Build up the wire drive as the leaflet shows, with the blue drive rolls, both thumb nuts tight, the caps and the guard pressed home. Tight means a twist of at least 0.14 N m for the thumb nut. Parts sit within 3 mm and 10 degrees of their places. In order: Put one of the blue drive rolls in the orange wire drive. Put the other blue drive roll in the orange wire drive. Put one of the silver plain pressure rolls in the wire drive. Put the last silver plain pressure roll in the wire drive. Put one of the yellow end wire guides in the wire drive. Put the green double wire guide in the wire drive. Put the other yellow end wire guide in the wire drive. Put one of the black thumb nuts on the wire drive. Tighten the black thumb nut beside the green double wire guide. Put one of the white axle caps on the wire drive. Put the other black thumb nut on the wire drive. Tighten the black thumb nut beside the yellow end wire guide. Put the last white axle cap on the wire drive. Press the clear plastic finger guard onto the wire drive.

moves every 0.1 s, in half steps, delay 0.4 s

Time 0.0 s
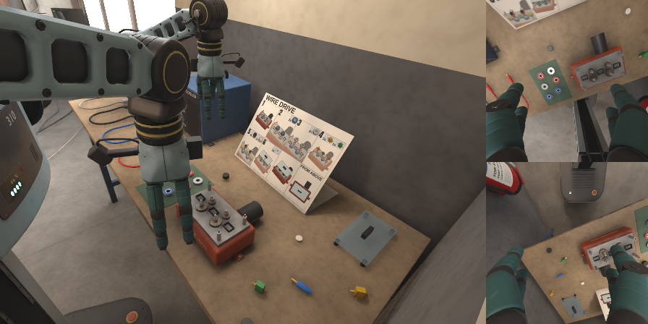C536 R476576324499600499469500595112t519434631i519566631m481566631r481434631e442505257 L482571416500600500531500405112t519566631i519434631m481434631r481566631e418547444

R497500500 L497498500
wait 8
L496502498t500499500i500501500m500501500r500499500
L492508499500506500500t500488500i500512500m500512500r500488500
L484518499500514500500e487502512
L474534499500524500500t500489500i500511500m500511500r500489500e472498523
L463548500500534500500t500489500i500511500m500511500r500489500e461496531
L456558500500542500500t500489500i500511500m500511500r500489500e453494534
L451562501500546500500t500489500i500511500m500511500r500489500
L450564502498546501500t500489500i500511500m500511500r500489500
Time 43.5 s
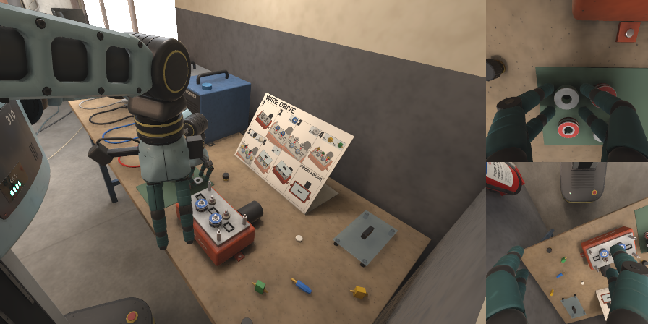C536 R476576324499600499469500595112t519434631i519566631m481566631r481434631e442504257 L467652432500600500424500434034t519525631i519475631m481476631r481524631e398573457

hold
hold
Lt500494500i500506500m500505500r500496500
hold
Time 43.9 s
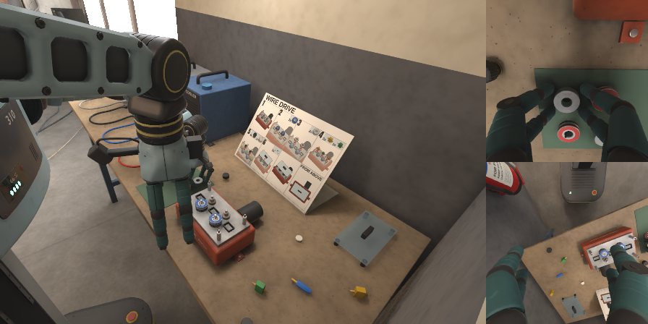C536 R476576324499600499469500595112t519434631i519566631m481566631r481434631e442504257 L467654432500600500424500434034t519525631i519475631m481476631r481524631e398574456

Lt500494500i500506500m500505500r500496500
Lt500494500i500506500m500505500r500496500
Lt500494500i500506500m500505500r500496500
Lt500494500i500506500m500501500r500496500
Lt500494500i500506500m500499500r500501500
Lt500494499i500501499r500501500
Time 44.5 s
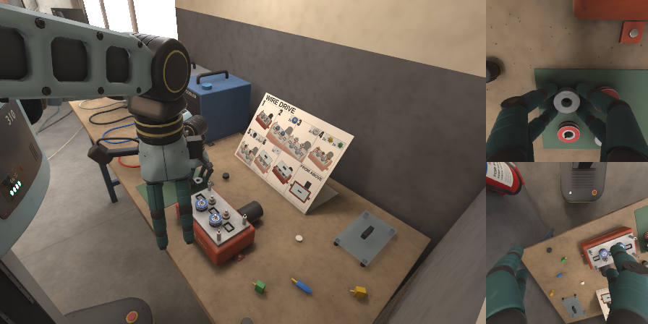C536 R476576324499600499469500595112t519434631i519566631m481566631r481434631e442504257 L467654432500600500424500434022t519519631i519481631m481480631r481521631e398574456

Lt500493499i500500499
Lt500493499
L498498501
L500496500t500497498i500506498m500507498r500494498
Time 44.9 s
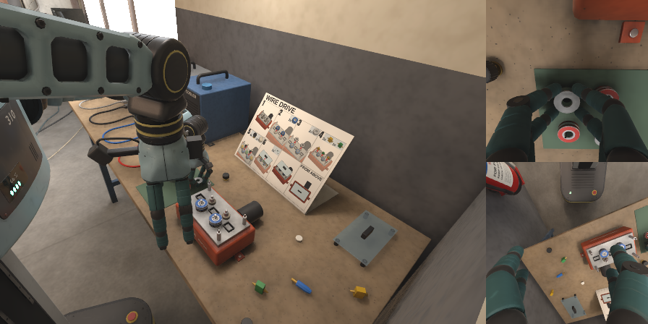C536 R476576324499600499469500595112t519434631i519566631m481566631r481434631e442504257 L467654432500600500424500434010t519513632i519486632m481480632r481519631e398574456

Lt500492495i500515494m500517494r500485495
Lt499487492i500523489m500525489r500477490
Lt499488494i500519491m500522491r500480492
Lt499492496i500514493m500519492r500483493
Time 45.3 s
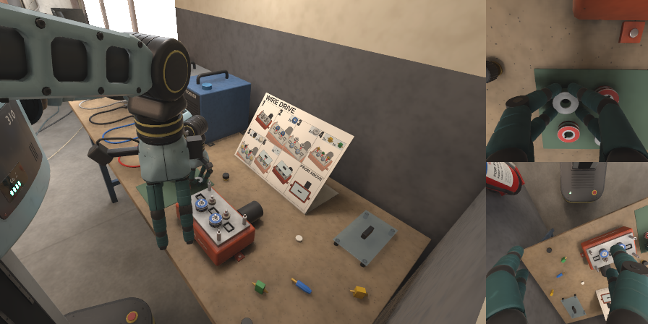C536 R476576324499600499469500595112t519434631i519566631m481566631r481434631e442504257 L467654432500600500424500434006t519508632i519485631m481479632r481520631e398574456

Lt499493497i500512495m500517494r500484494
hold
hold
hold
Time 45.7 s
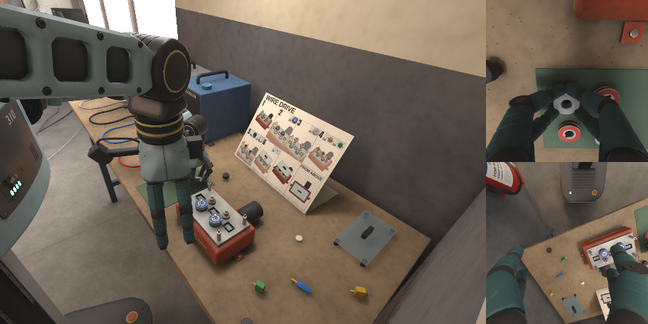C536 R476576324499600499469500595112t519434631i519566631m481566631r481434631e442504257 L467654432500600500424500434000t519505629i519491629m481482631r481518630e398574456

L499500498
hold
hold
hold
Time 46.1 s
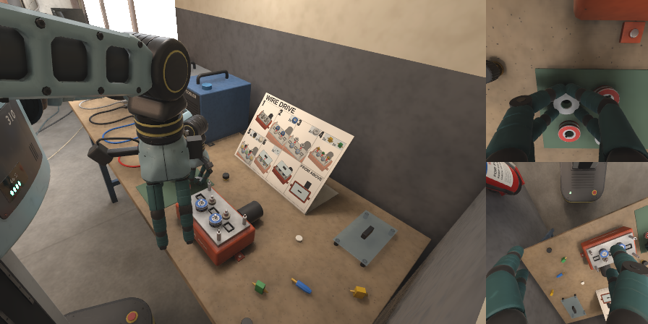C536 R476576324499600499469500595112t519434631i519566631m481566631r481434631e442504257 L467654432500600500424500434000t519505629i519491629m481481631r481518630e398574456

Lt499493497
Lt499499499i500505497m500512496r500489496
Lt499510501i500494500m500502498r500499499
Lt499518502i500486502m500495500r500505501
Lt500518502i500484502m500494500r500506501
Lt500514501i500486502r500506501
Lt500505500i500494500r500503500
Lt500501500i500499500m500499500
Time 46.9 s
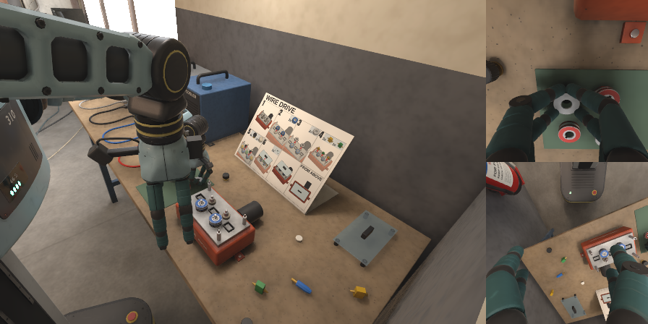C536 R476576324499600499469500595112t519434631i519566631m481566631r481434631e442504257 L467654432500600500424500434005t519510630i519489629m481481631r481519631e399574456

Lt500498500
hold
hold
hold
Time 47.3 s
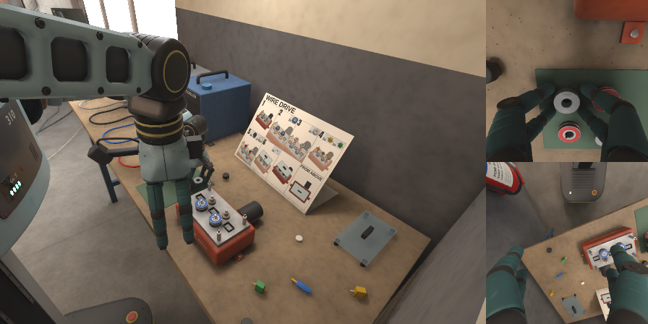C536 R476576324499600499469500595112t519434631i519566631m481566631r481434631e442504257 L467654432500600500424500434033t519525631i519475631m481476631r481524631e399574456

L496500501
L495500504
hold
L497500502
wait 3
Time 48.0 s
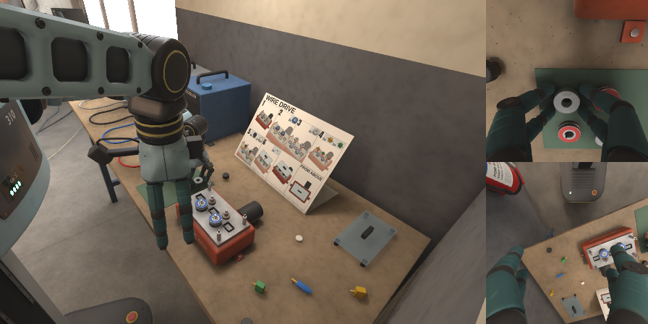C536 R476576324499600499469500595112t519434631i519566631m481566631r481434631e442504257 L467654433500600500424500434032t519524631i519476631m481476631r481524631e398574456

Lt500495500i500510500m500510500r500490500
hold
Lt500494500i500505500m500505500r500495500
Lt500494500i500502500m500504500r500496500
Lt500499500i500502500m500501500r500498500
Lt500494497i500511496m500511496r500489496
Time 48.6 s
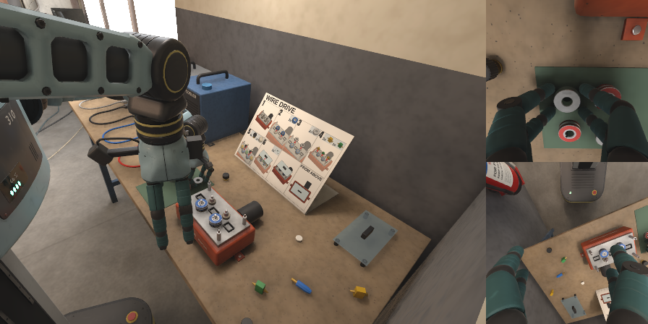C536 R476576324499600499469500595112t519434631i519566631m481566631r481434631e442504257 L467654433500600500424500434030t519523631i519477631m481477631r481523631e398574456

Lt500489495i500520492m500519492r500481492
Lt500485493i500524488m500524488r500477488
Lm500521489r500478489
Lm500520491
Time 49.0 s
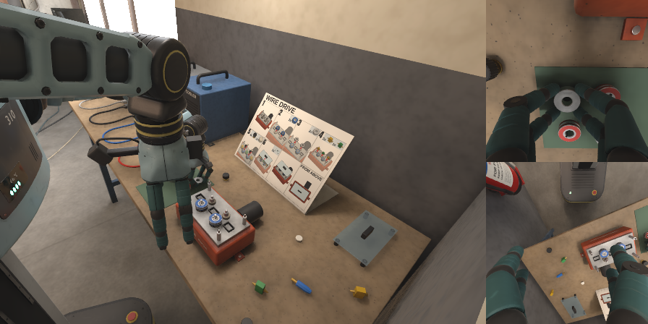C536 R476576324499600499469500595112t519434631i519566631m481566631r481434631e442504257 L467654433500600500424500434019t519518632i519483631m481483631r481516632e398574456

L499496498m500519491r500480490
L499486498r500479490
L497474500
L497464500
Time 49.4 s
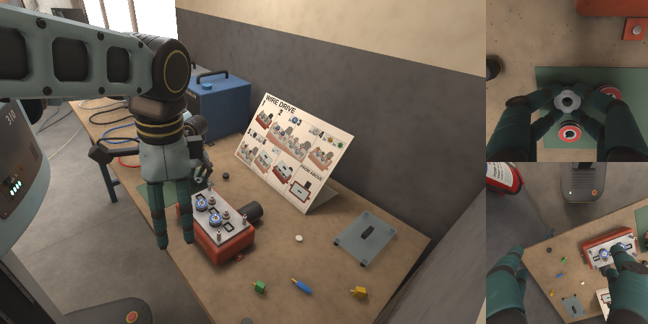C536 R476576324499600499469500595112t519434631i519566631m481566631r481434631e442504257 L467654433500600500424500434012t519515629i519486630m481488629r481513630e398574456

L499454498
L499432496
L499408496
L498390494
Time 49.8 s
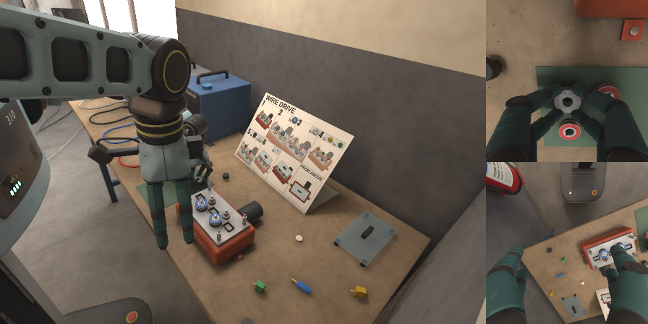C536 R476576324499600499469500595112t519434631i519566631m481566631r481434631e442504257 L467653433500600500424500434011t520514629i519486630m481488630r481513630e398573457

L498384494
L496384495e499458506
L499388491
L512408469
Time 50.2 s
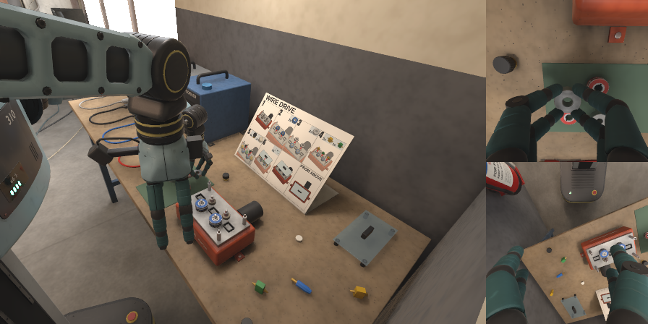C536 R476576324499600499469500595112t519434631i519566631m481566631r481434631e442504257 L467643433500600500424500434011t520514629i519487630m481488630r481513630e396570458

L529432445
L543462422
L550482409
L549496400
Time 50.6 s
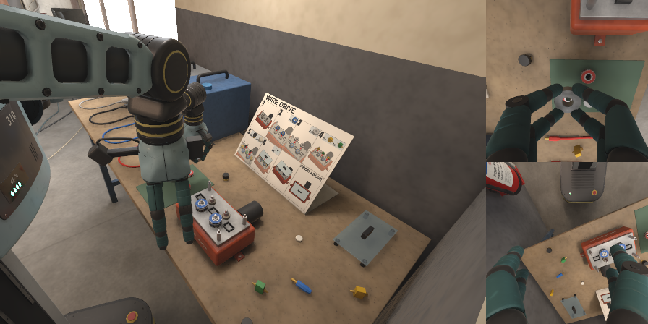C536 R476576324498600499469500595112t519434631i519566631m481566631r481434631e442505257 L467623432501600500424500434011t520514629i519487630m481488630r481513630e395563459

L545500396
L544500397
L545500398
L548500399
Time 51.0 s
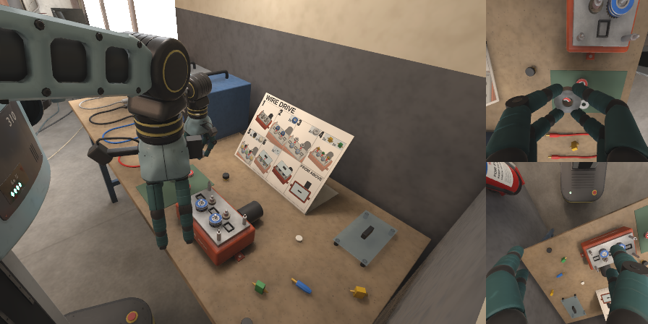C536 R476576324499600499469500595112t519434631i519566631m481566631r481434631e442505257 L474616420500600500424500434011t520514629i519487630m481488629r481513630e407562454

L549500398
L551502396
L551504399
L551508399
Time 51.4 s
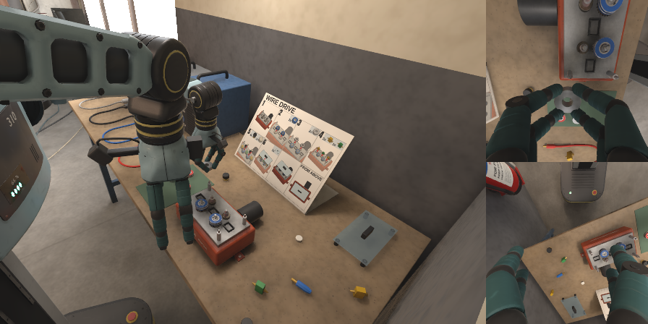C536 R476576324499600499469500595112t519434631i519566631m481566631r481434631e442505257 L481617404499600500425500434011t520514629i519487630m481489629r481513630e419562445

L547514404
L536526427
L522538455
L510542480
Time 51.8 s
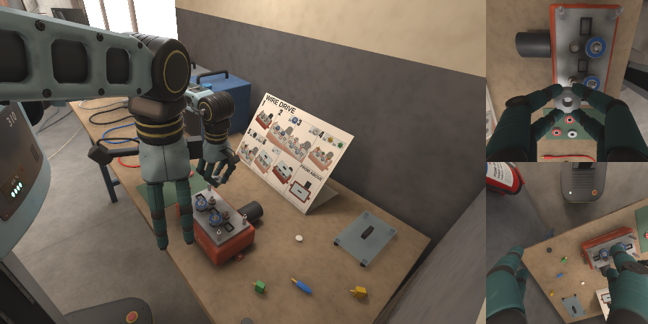C536 R476576324499600499469500595112t519434631i519566631m481566631r481434631e442505257 L489617389499600500425499434011t520514629i519487630m481489629r481513630e428563435

L503538493
L499530498
L497522502
L497518502
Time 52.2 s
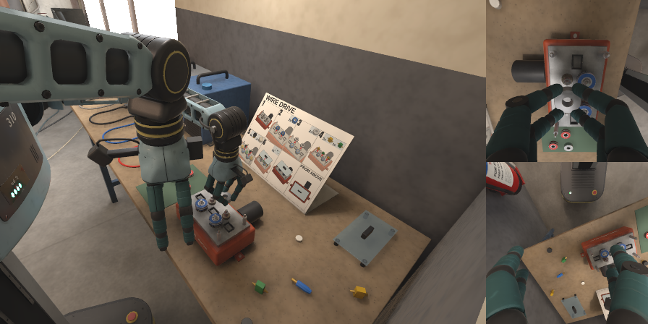C536 R476576323499600500469500595112t519434631i519566631m481566631r481434631e442505257 L496622376499600500425499434011t520514629i519487630m481489629r481513630e435565422

L497518502
L497518502
L498516501
L498510501
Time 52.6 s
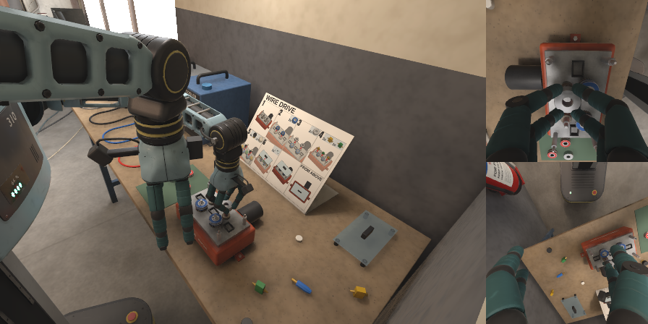C536 R476576324499600500469500595112t519434631i519566631m481566631r481434631e442505257 L496627376500600500425500434011t520514629i519487630m481489629r481513630e435567422

hold
hold
hold
hold
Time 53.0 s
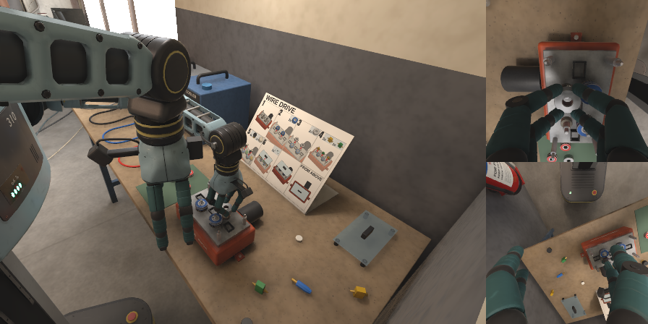C536 R476576324499600500469500595112t519434631i519566631m481566631r481434631e442505256 L496630376500600500424500434011t520514629i519487630m481489629r481513630e435569422

hold
L497498502
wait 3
L497500500
L499502498
L499504498
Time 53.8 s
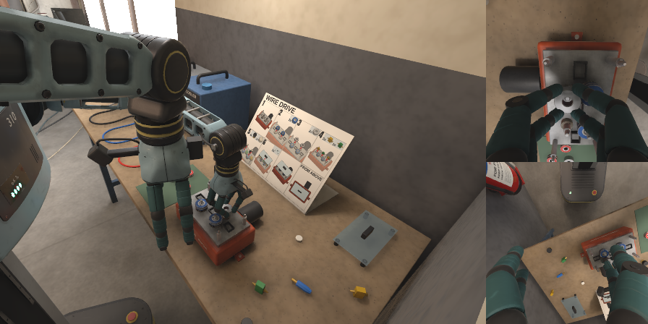C536 R476576324499600500469500595112t519434631i519566631m481566631r481434631e442505256 L496631376500600500424500434011t520514629i519487630m481489629r481513630e435569422

L497504500
L497506500
L496508501
L496508501
L496508501
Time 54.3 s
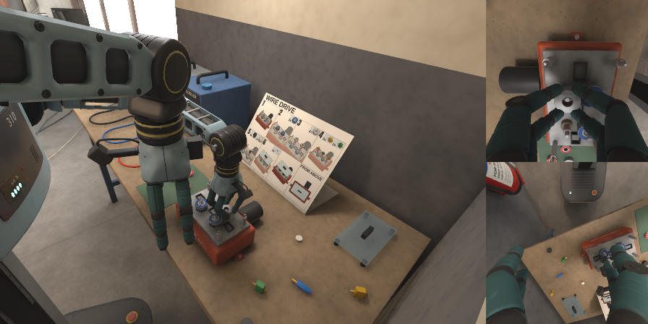C536 R476576324499600500469500595112t519434631i519566631m481566631r481434631e442505256 L497631376500600500424500434011t520514629i519487630m481489629r481513630e435569422

L496506501
hold
hold
hold
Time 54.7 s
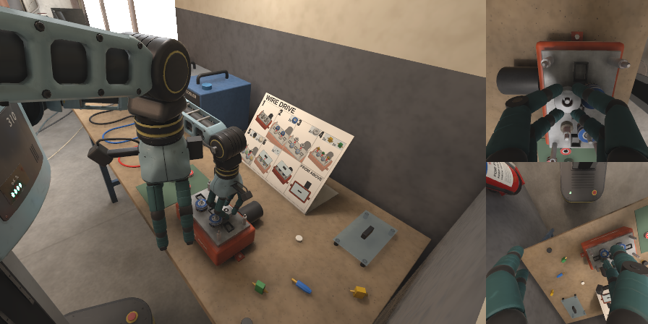C536 R476576324499600500469500595112t519434631i519566631m481566631r481434631e442505256 L496632376500600500424500434011t520514629i519487630m481489629r481513630e435569422

L497500500
L497502500
L497504500
L496504501
L496506501
L496506501
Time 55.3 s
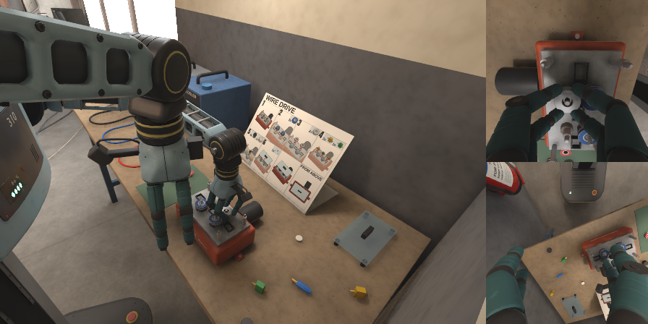C536 R476576324499600500469500595112t519434631i519566631m481566631r481434631e442505256 L496633376500600500424500434011t520514629i519487630m481489629r481513630e435570421

hold
hold
Lt499489496i500521490r500480490
Lt499493498i500515494m500512494r500486494
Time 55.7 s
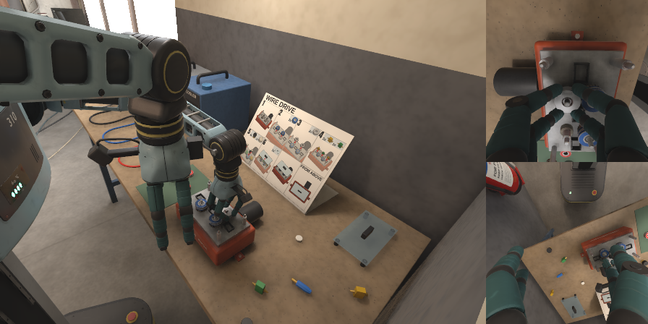C536 R476576324498600500469500595112t519434631i519566631m481566631r481434631e442505256 L496634376500600500424500434011t520514629i519487630m481489629r481512630e435570421

Lt499501501i500503499m500500499r500498499
Lt499506502i500494501m500492501r500507501
Lt499507502i500493501m500491502r500508501
Lt499507501i500493501m500491502r500509501
Lt498506501i500495501m500493501r500507501
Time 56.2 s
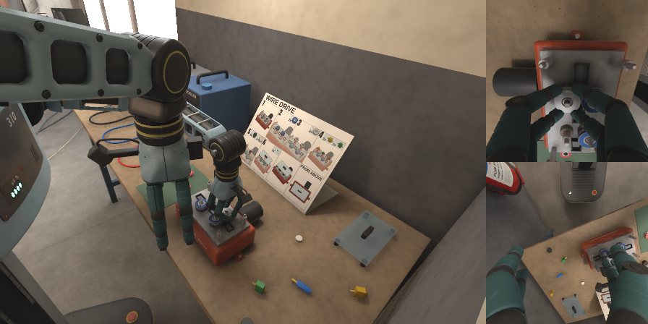C536 R476576323499600500469500595112t519434631i519566631m481566631r481434631e442505256 L496634376500600500424500434011t520514629i519486630m481488629r481513630e435570421

Lt498506501i500498500m500498500r500507501
L494502499i500501500m500501500r500507502
Lt499506502i500501500r500507502
Lr500508502
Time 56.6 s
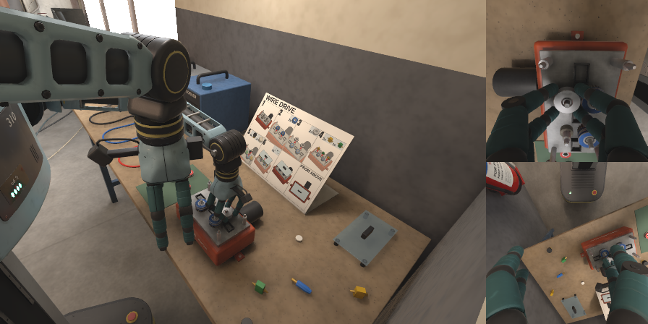C536 R476576324498600500469500595112t519434631i519566631m481566631r481434631e442505257 L497634376500600500425500434022t519518630i519479631m481479631r481518630e435570421

L494500499t499507502
L494498499
L494492499r500508502
L493486497t498507501
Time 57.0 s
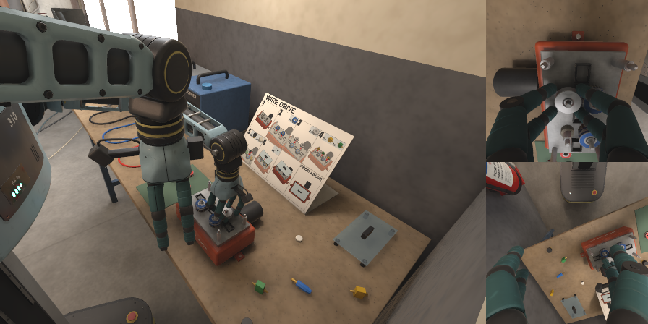C536 R476576324498600500469500595112t519434631i519566631m481566631r481434631e442505256 L497634376500600500425500434024t519519631i519479631m481479631r481519630e435570421

L493474497
L493466497
L493460500
L494456502t500504501r500504500
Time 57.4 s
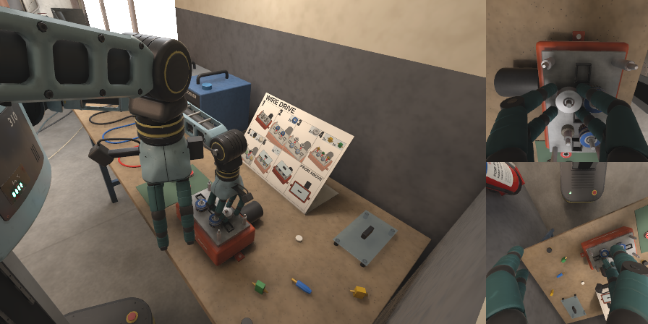C536 R477576324498600499469500595112t519434631i519566631m481566631r481434631e442505256 L497634376500600500425500434025t519520631i519479631m481479631r481520631e435570421

L498456504t501497500r500497499
L501458502t501495499r500495499
L500470500t501495499r500495499
L499482498
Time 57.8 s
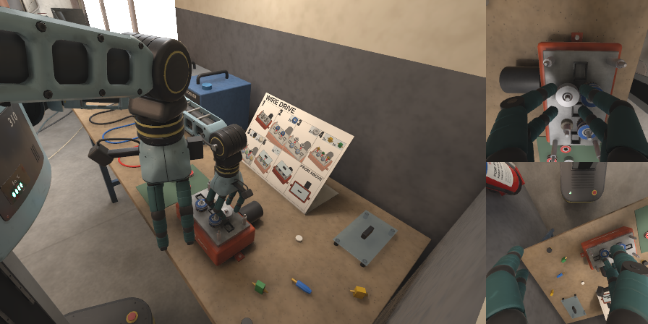C536 R476576323499600500469500595112t519434631i519566631m481566631r481434631e442505256 L496629376500600500425500434030t517526632i519479631m481479631r481526632e435567422

hold
hold
hold
hold
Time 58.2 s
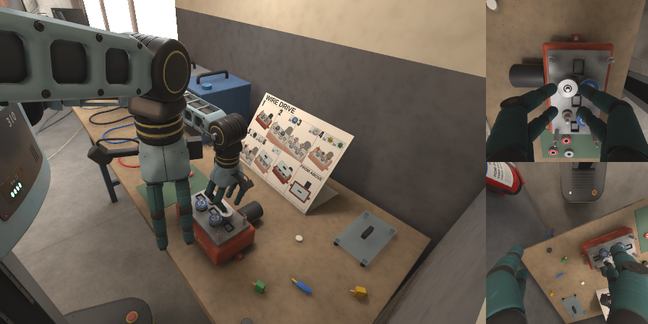C536 R476576324498600500469500595112t519434631i519566631m481566631r481434631e442505257 L497623376500600500424500434026t518521631i519479631m481479631r481522631e435565422

L494486505t500503500i500497500m500497500r500503500
L487474512
L466468532m500497500
L449470552
L434480570
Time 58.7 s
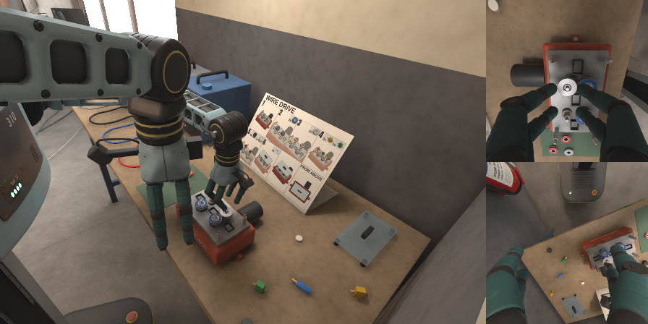C536 R476576324499600500469500595112t519434631i519566631m481566631r481434631e442505257 L497622376500600500424500434025t518521631i519479631m481479631r481521631e435565422

L427490580
L423498585
L422500586
L423500588
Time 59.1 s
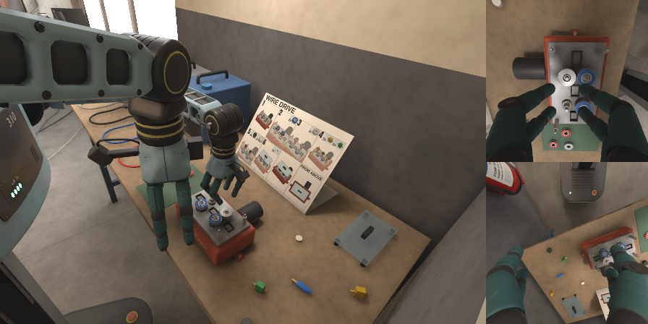C536 R476576323498600500469500595112t519434631i519566631m481566631r481434631e442505256 L492618381501600500424500435031t518524631i519476631m481476631r481524631e431563432

L423500588
L422502586e412494563
Re502498503 L420502585
L419504583e404494552
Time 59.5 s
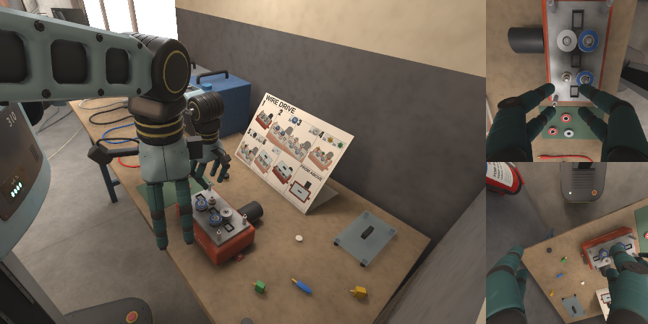C536 R476576324498600500469500595112t519434631i519566631m481566631r481434631e442505256 L480617395501600500424501435031t518524631i519476631m481476631r481524631e419563445

Re501506502 L417506583
L418500581e400490540
Re501506502 L421498582
L425496581
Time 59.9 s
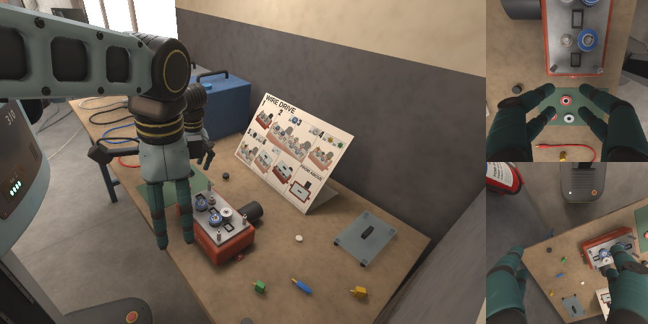C536 R476576324499600500469500595112t519434631i519566631m481566631r481434631e442504257 L468618409501600500424501434031t518524631i519476631m481476631r481524631e404563455

L428502582
L432520576
L439542566
L458568545
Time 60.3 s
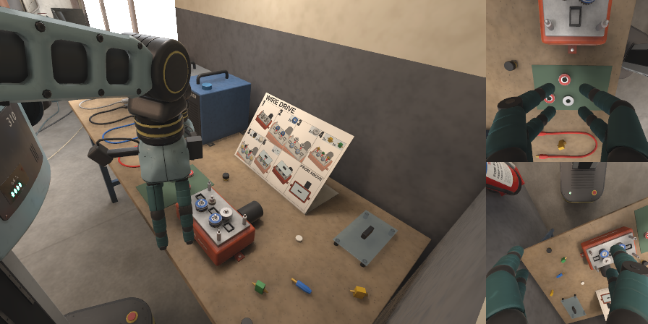C536 R476576324498600500469500595112t519434631i519566631m481566631r481434631e442505257 L455618422501600500424501435031t518524631i519476631m481476631r481524631e387561461

L476588522
L489600505
L494602499
L496592498
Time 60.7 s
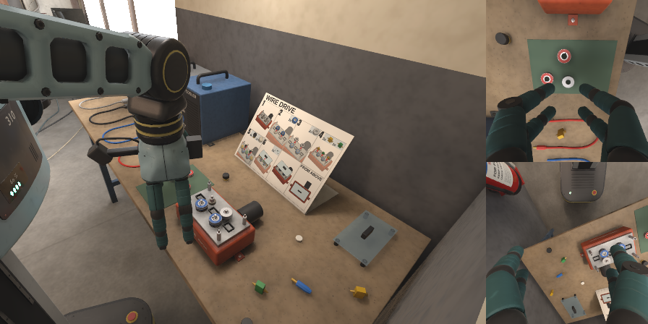C536 R476576324499600500469500595112t519434631i519566631m481566631r481434631e442505257 L445622434500600500424500434031t518524631i519476631m481476631r481524631e373561463

L496580498
L497560500
L496542498
L499524498
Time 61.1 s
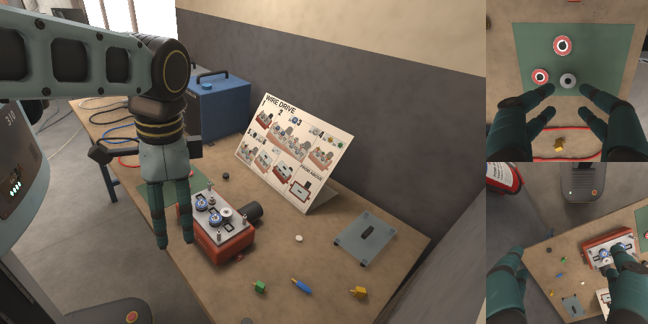C536 R476576324499600499469500595112t519434631i519566631m481566631r481434631e442505257 L443638436499600500425499434031t518524631i519476631m481476631r481524631e374565463

hold
hold
hold
hold
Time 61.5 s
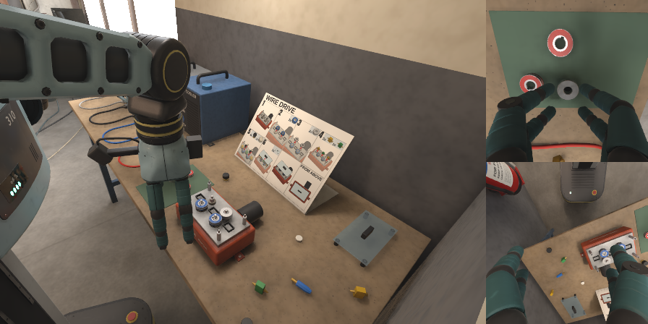C536 R476576324499600499469500595112t519434631i519566631m481566631r481434631e442505257 L443648436500600500424499434031t518524631i519476631m481476631r481524631e376567462

hold
hold
L499498496
hold
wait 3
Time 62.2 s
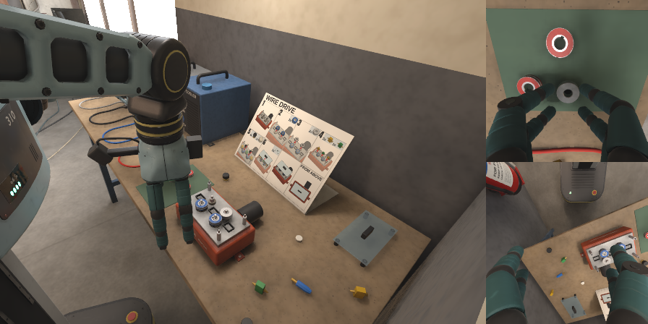C536 R476576324499600499469500595112t519434631i519566631m481566631r481434631e442505257 L443648436500600500424500434031t518524631i519476631m481476631r481524631e376567462

L499502498
L498506497
L498512497
L496516495
L498518497
L498520497
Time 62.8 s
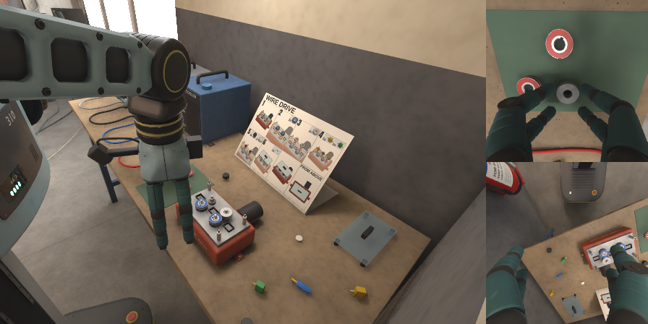C536 R476576324499600499469500595112t519434631i519566631m481566631r481434631e442505257 L443649436500600500424500434031t518524631i519476631m481476631r481524631e376567462

L499518498
L499514498
L499510498
L498506497
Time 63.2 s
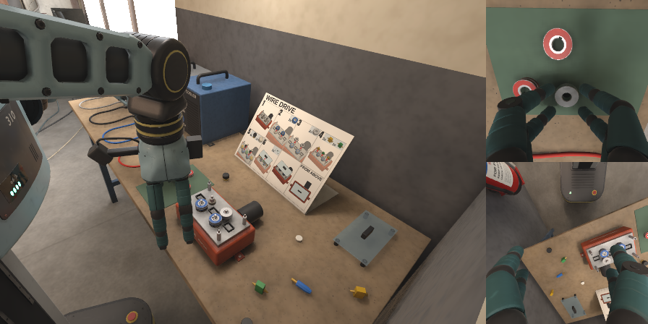C536 R476576324499600499469500595112t519434631i519566631m481566631r481434631e442505257 L443651435500600500425500434031t518524631i519476631m481476631r481524631e377568462

hold
hold
hold
Lt500495500i500506500m500505500r500495500
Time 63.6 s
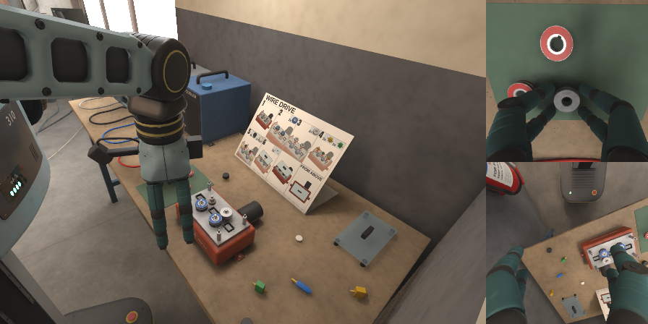C536 R476576324499600499469500595112t519434631i519566631m481566631r481434631e442505257 L443654435500600500424500434031t518524631i519476631m481476631r481524631e378569462

hold
Lt500495500m500505500r500495500
Lt500494500i500506500m500505500r500495500
Lt500494500i500505500m500506500r500495500
hold
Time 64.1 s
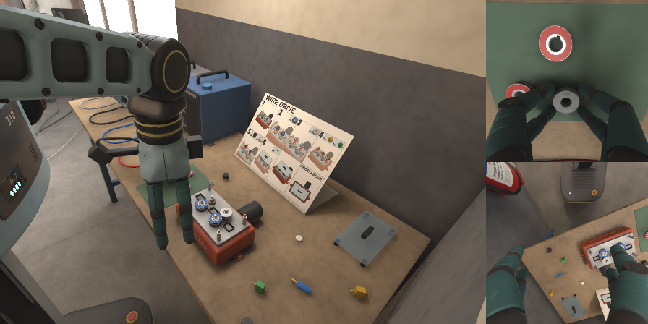C536 R476576324499600499469500595112t519434631i519566631m481566631r481434631e442505257 L443654435500600500424500435028t518522631i519478631m481477631r481522631e378569462

Lt500497498i500506498m500506498r500495498
Lt500494497i500512495m500513495r500488495
Lt500492496i500515493m500516493r500485494
Lt500491496i500516492m500516493r500484493
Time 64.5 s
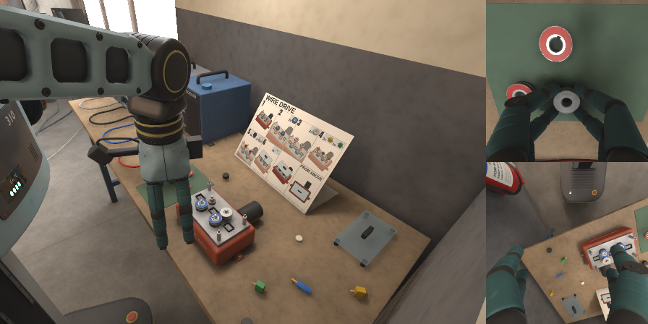C536 R476576324499600499469500595112t519434631i519566631m481566631r481434631e442505257 L443654435500600500424500435016t518516631i519483632m481481632r481517631e378569462

L497498500t500489495i500520491m500519492r500480491
Lt500488495i500521490m500520491r500479490
L498496501r500478490
L500494500m500520491
